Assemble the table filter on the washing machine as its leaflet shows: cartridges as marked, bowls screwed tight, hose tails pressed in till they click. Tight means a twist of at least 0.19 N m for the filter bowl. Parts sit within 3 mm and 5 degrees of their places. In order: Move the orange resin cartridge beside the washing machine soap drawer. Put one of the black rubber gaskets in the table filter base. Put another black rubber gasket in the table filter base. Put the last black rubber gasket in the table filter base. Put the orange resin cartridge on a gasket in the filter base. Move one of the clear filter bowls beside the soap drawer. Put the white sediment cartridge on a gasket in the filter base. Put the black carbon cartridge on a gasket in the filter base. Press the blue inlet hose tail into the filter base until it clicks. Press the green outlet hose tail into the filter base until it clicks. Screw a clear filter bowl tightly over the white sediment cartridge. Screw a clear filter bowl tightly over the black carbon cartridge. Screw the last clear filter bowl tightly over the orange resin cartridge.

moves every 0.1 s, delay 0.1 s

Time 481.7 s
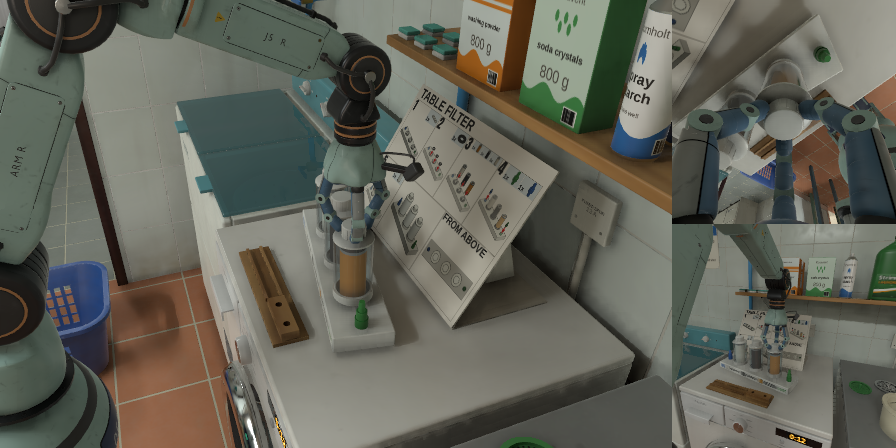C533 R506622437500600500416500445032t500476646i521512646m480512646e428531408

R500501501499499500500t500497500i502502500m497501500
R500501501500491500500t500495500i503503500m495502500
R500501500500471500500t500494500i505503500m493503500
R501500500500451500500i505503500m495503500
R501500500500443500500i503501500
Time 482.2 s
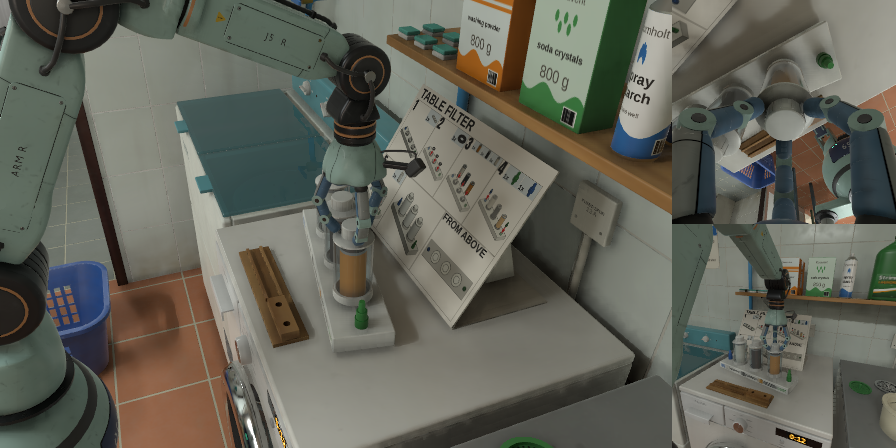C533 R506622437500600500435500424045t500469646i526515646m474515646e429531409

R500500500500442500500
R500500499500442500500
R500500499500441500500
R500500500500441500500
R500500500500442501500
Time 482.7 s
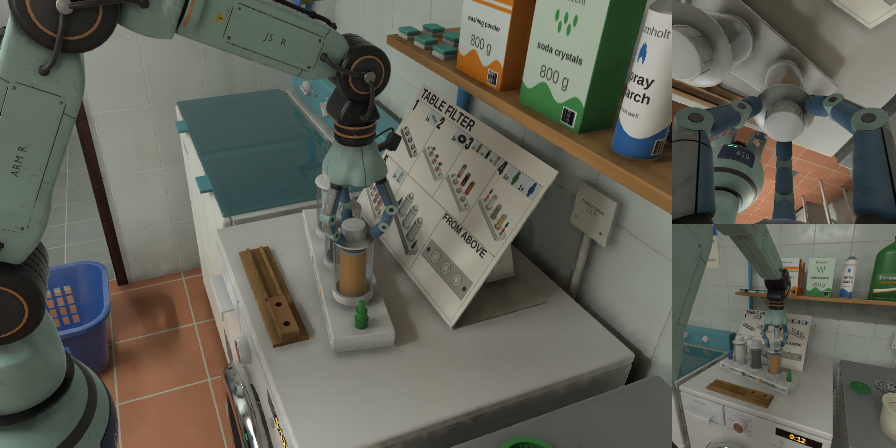C533 R506622437500600500540499408049t500468646i528516646m472516646e428531409

R500500500500441501500
R500500500500442500500
R500500500500443500500
R500500500500442500500
R500500500500442500500
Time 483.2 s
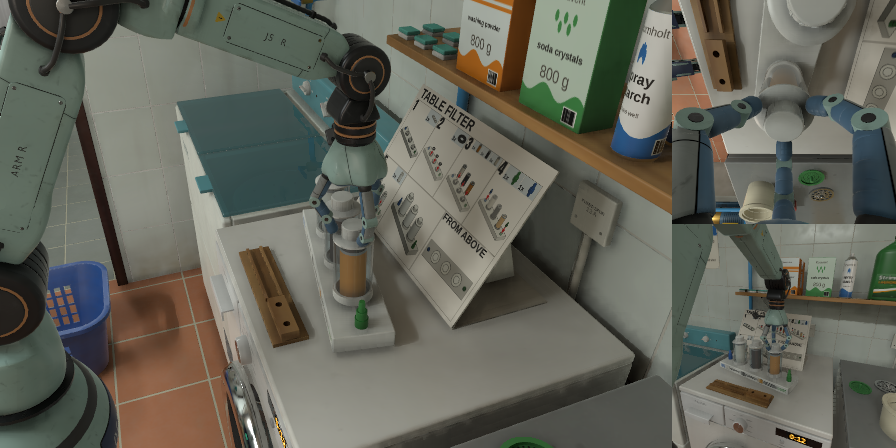C533 R506622437500600500600500507049t500468646i528516646m472516646e428531409

R500500500500442500500
R500500500500441500500
R500500500500442501500
R500500500500442500500
R500500500500442500500
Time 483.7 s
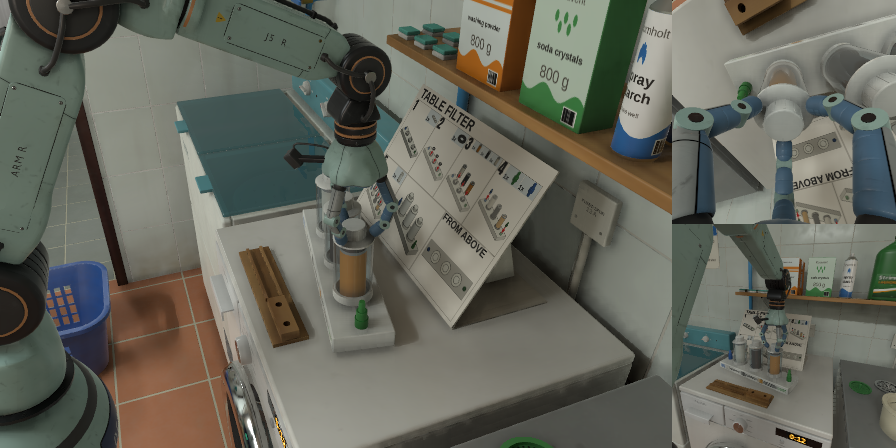C533 R506622437500600500547500588049t500468646i528516646m472516646e429531408

R500500500499442500500
R500500500500440500500
R500500500500440500500
R500500499500441500500
R500500500500442500500
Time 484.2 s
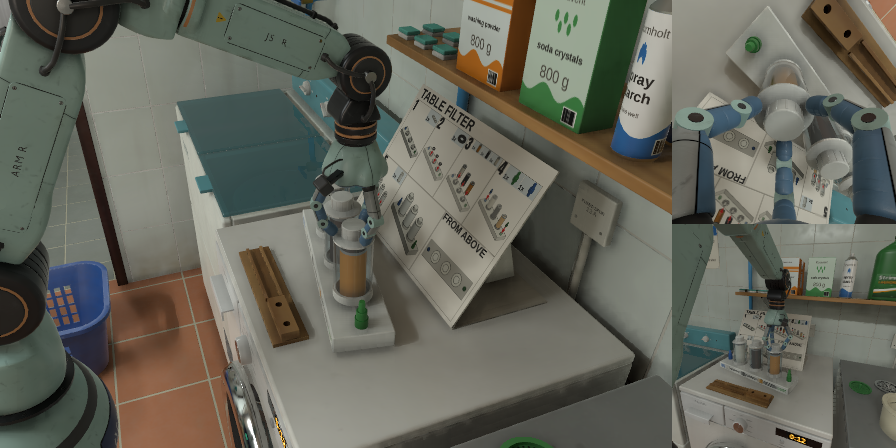C533 R506622437500600500441500581049t500468646i528516646m472516646e429531408

R500500500500442500500
R500500500500442500500
R500500500500445500500t500504500i497498500m503498500
R501500500500467500500
R501500500500489500500t500504500i497498500m503498500
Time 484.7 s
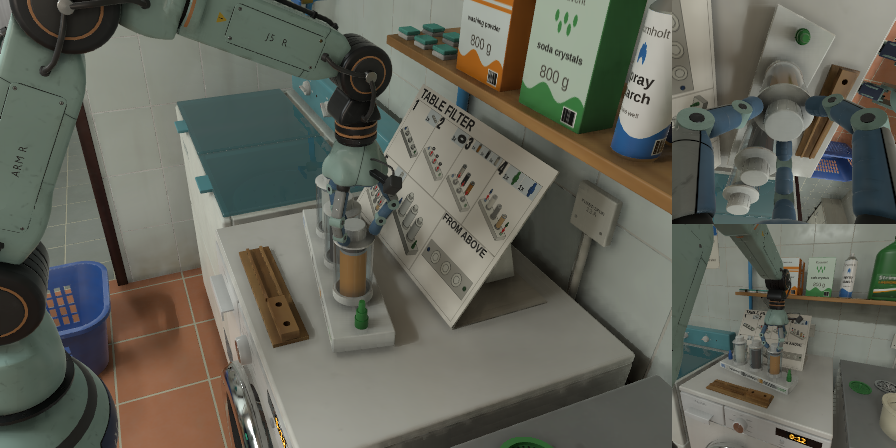C533 R506622437500600500401500489045t500470646i527515646m473516646e429532409

R500500500t500504500i497498500m503498500
Rt500504500i497498500m499500500
Rt500504500i497499500
Rt500504500i497499500
Rt500499500i497498500
Rt500502499i498499499m503499499
Rt500508497i491495496m510494497
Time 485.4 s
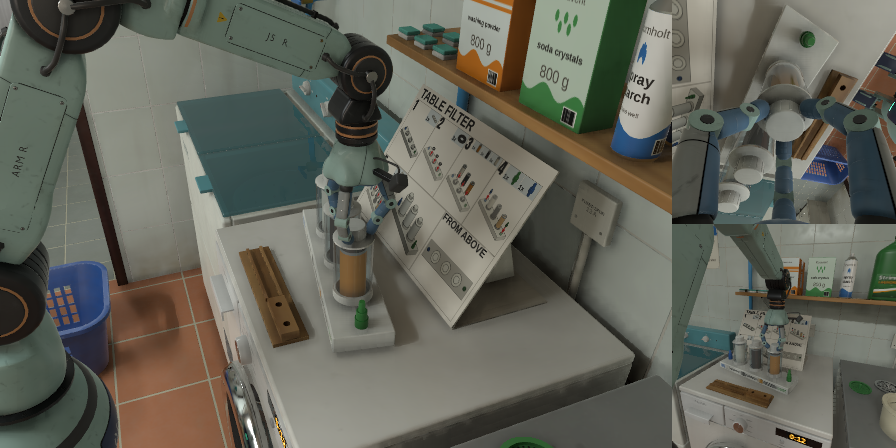C533 R506622437500600500401500485038t500475647i522513646m474515646e429532409

Rt500512496i488493495m514492495
Rt500507498i493496497m506497498
Rt500507497i491495496m507496497
R500500500500504500500t500510496i488493495m510494496
R500500500500524500500
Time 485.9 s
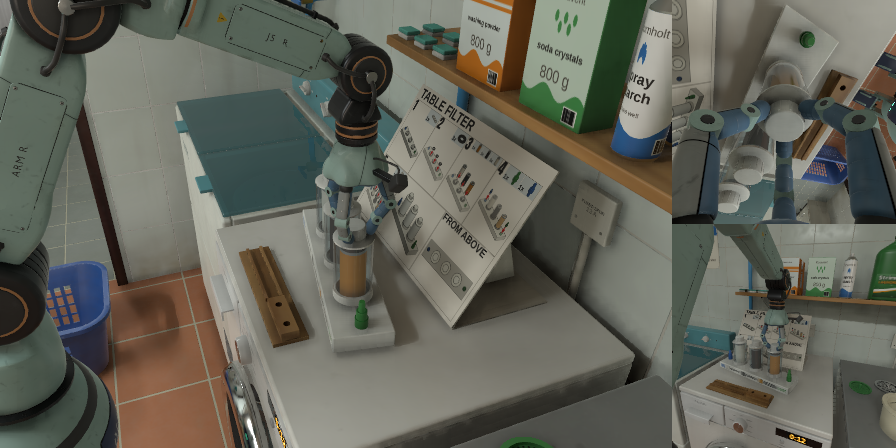C533 R506622437500600500401500486033t500477646i521512646m478513645e429532409

R499500500500545500500
R499500500500556500500m509494496
R500500500500557500500t500511495i486493494m511493495
R500500500500557500500t500513495i484492493m513491494
R500500501500557500500t500514494i483491491m514490493
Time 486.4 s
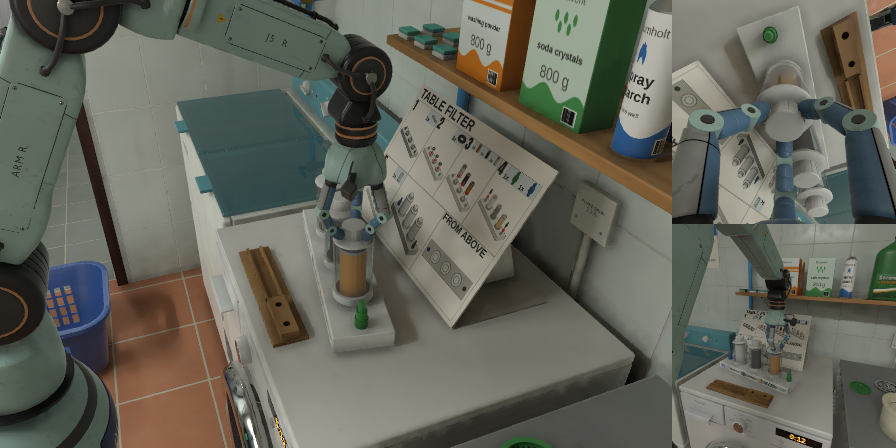C533 R506622437500600500427500569032t500477646i521512646m478513645e429532408

R500500501500557500500
R500500501500557500500
R500500501500557500500
R501500500500557500500
R501500500500557500500
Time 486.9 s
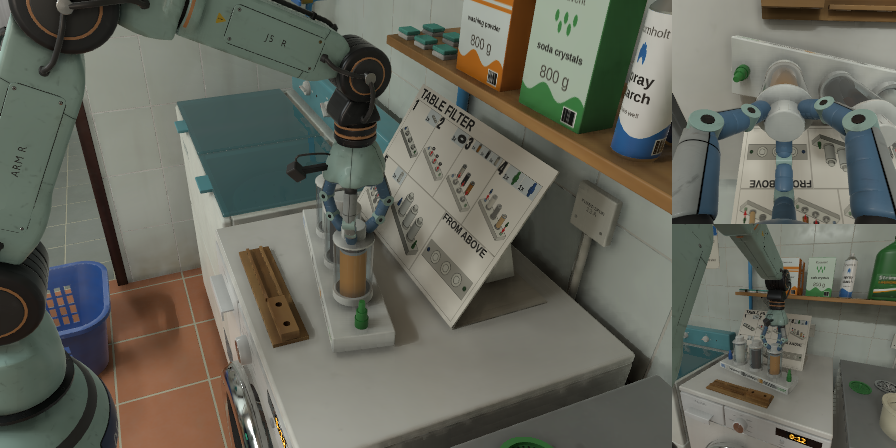C533 R506623437500600500527500596032t500477646i521511645m479512645e429531409

R501500500500557500500
R501500500500558500500
R501500500500558500500
R501500500500557500500
R501500500500557500500
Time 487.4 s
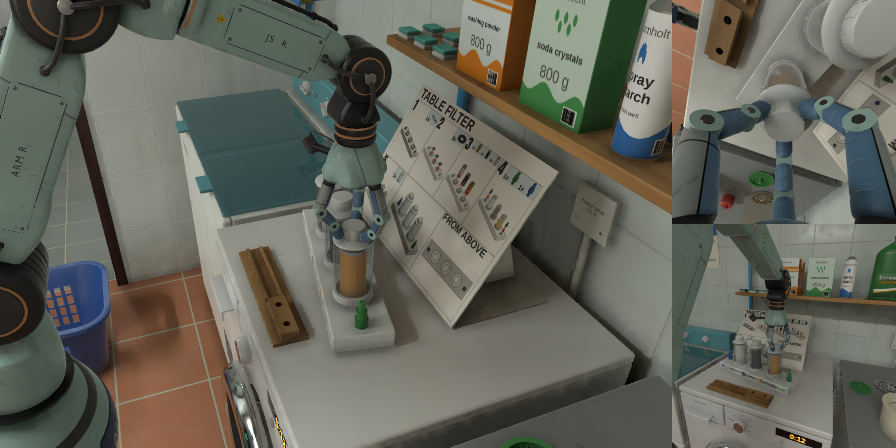C533 R506623437500600500599500510032t500477646i521511645m479512645e429532409

R501500500500557499500
R501500499500558499500
R501500499500557500500
R501500499500557500500
R501500499500557500500
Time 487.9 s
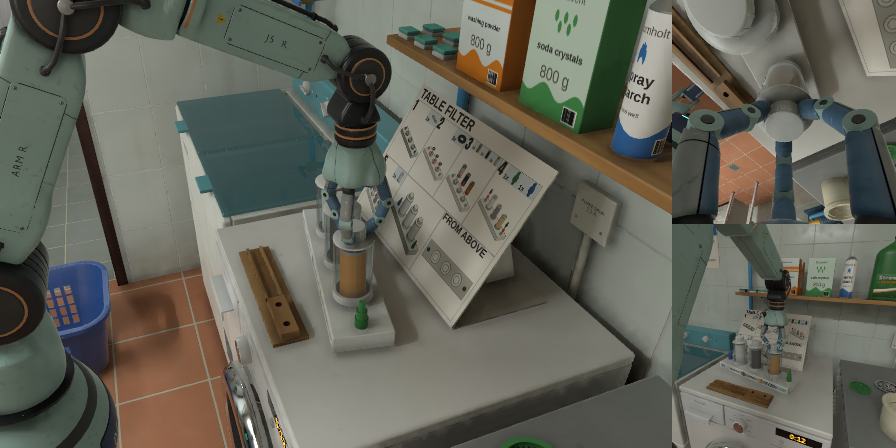C533 R506623437500600500564500423032t500477646i521511645m478512645e429532409

R500500499500557500500
R500500499500556500500
R500500499500556500500
R500500499499557500500
R500500499499554500500
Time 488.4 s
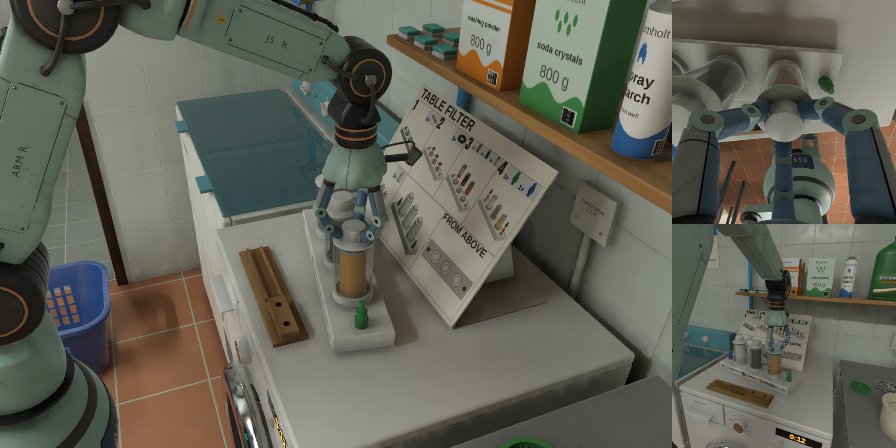C533 R506623437500600500462500408032t500477646i521511645m478512645e429532408

R500500500500545500500
R500500500500532500500t500511496i487493495m511493495
R500500500500518500500t500504499i496498499m504497499
R500499500500507500500t500499500i501500500m499500500
R500500500500499500500t500497500i502501500m497501500
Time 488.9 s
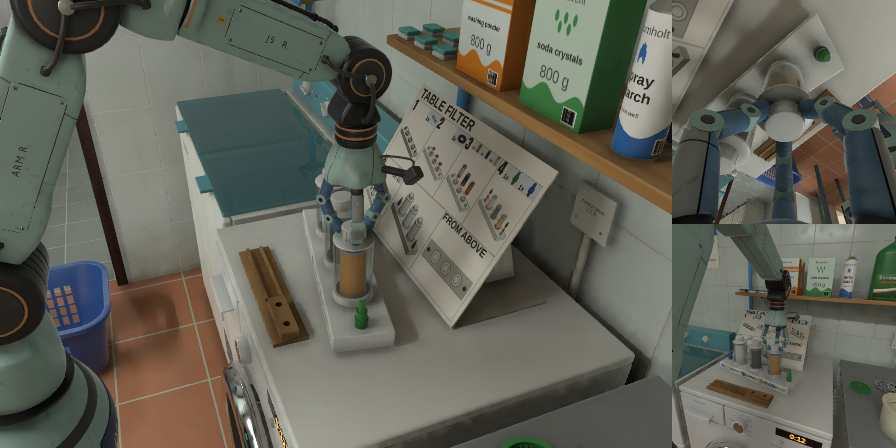C533 R506623437500600500415500447033t500476646i522512646m478513645e429532409

R500500500500491500500t500495500i504502500m496502500
R500500500500471500500
R500500500500452500500t500496500i502502500
R500500500500443500500t500497500i502502500
R500500500500441500500m499501501
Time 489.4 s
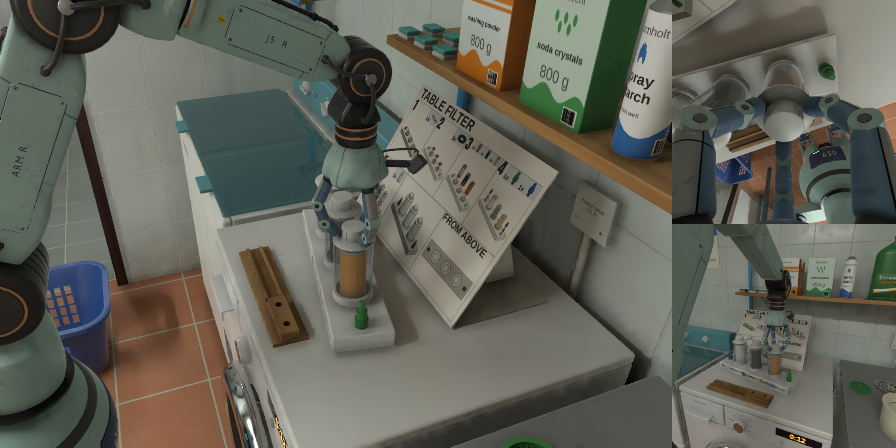C533 R506623437500600500453500412043t500470646i526514646m474515646e429532409

R500500500500441500500
R500500500500442500500t500499500i501501501
R500500500500441500500
R500500500500441500500
R500500500500441500500
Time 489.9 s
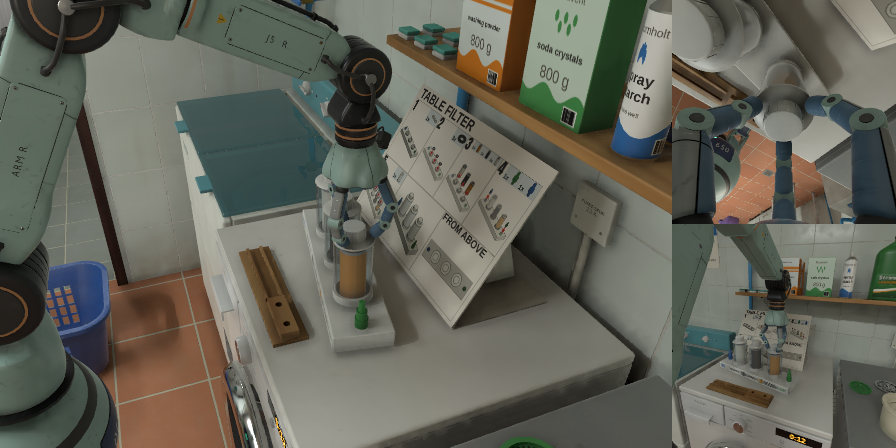C533 R506623437500600500559500420047t500468646i528516647m473516646e429532409

R500500500500442500500
R500500500500442500500
R500500500500442500500
R500500500500442500500
R500500500500442500500
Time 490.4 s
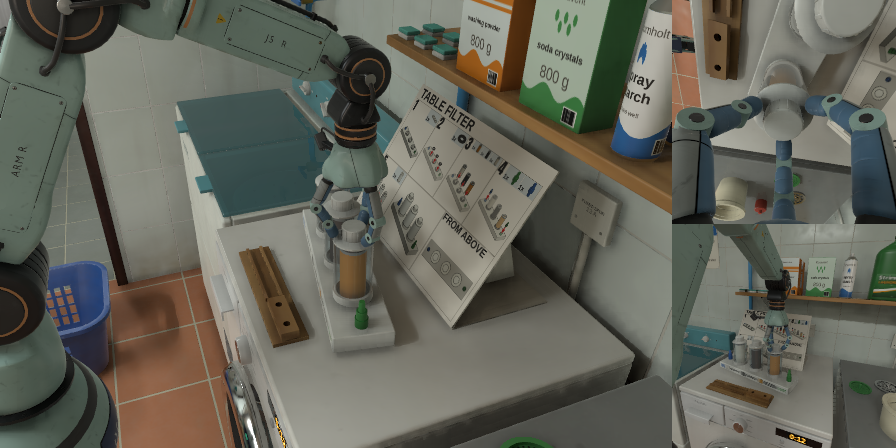C533 R506623437500600500598500519047t500468646i528516647m473516646e429532409

R500500500500442500500
R500500500499441500500
R500500500499441500500
R500500500500441500500
R500500500500441500500
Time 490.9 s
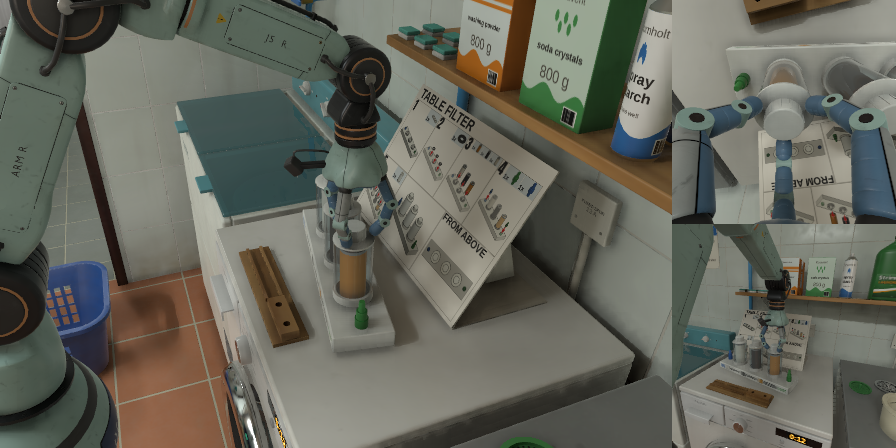C533 R506623437500600500526500597047t500468646i528516647m473516647e429532409

R500500500500442500500
R500500500500442500500
R500500500500442500500
R500500500500442500500
R500500500500442500500
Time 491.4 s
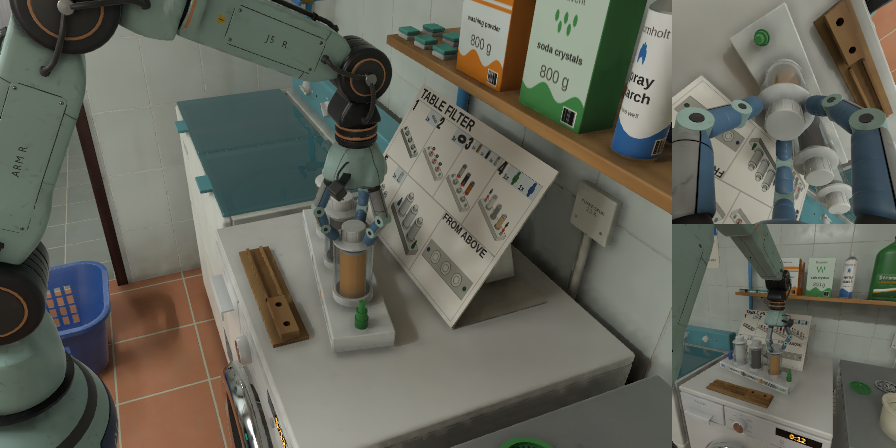C533 R506623437500600500425500566047t500468646i528516647m473516646e429532409

R500500500500441500500
R500500500500446500500t500505500i495497500m504498500
R500500500500467499500
R500500500500489499500i495497500m504498500
R500500500500498500500t500504500i500499499m499500500
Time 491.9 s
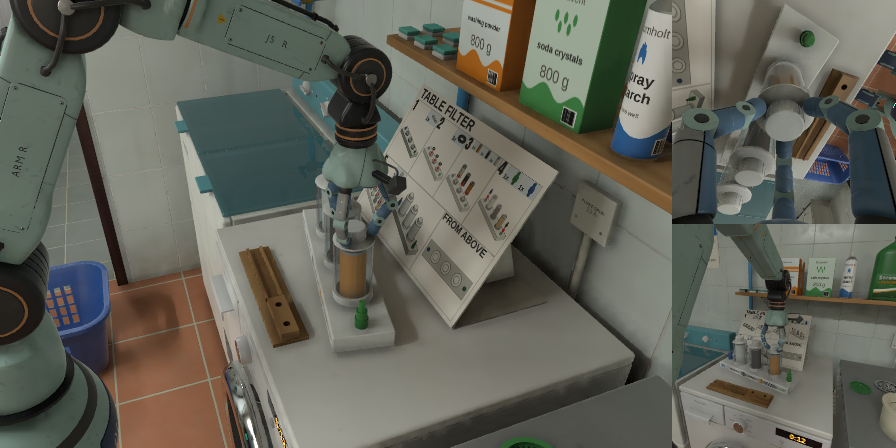C533 R506623437500600500401500486040t500472646i525515647m476514647e429532409

Rt500504500m499501500
Rt500504500
Rt500501500i498499500m502499500
Rt500505498i491495497m509495497
Rt500511495i484491493m516491493
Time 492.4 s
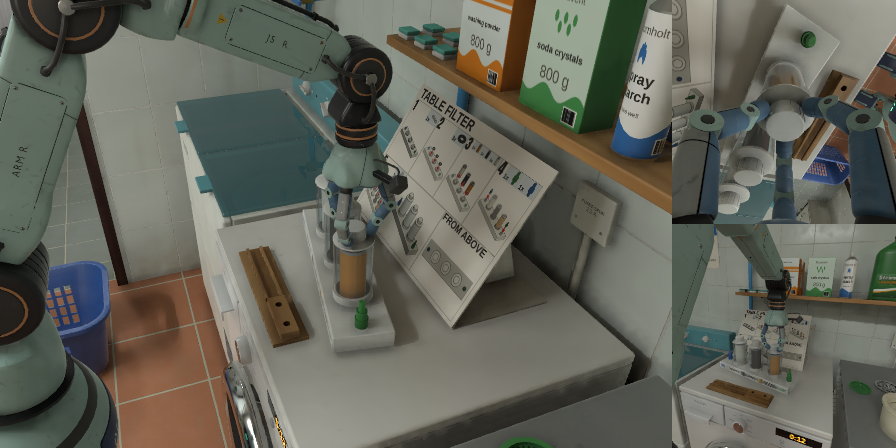C533 R506623437500600500401500485037t500476647i524513646m476514646e429532409

Rt500515493i482490491m518489491
Rt500514494i483491492
R500500500500504500500
R500500500500524500500
R499500500500545500500
R499500500500555500500
